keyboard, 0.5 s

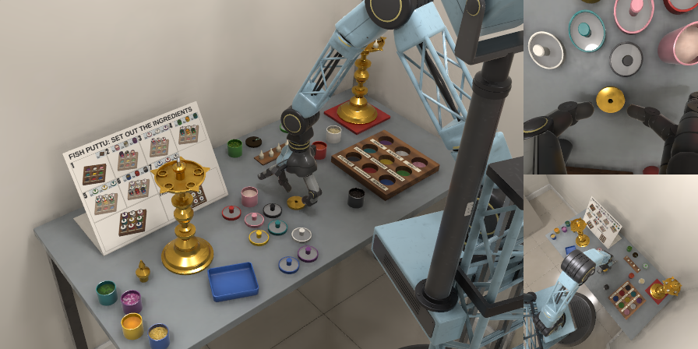R 109 1247 1449, 0 100 -1, -66 1 75, 52, tips 0 -39 161, 30 125 157, 0 36 163, -30 125 156. Base. Camera 1284, 0 63 78, 100 0 0

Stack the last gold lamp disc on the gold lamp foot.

> d1 f22
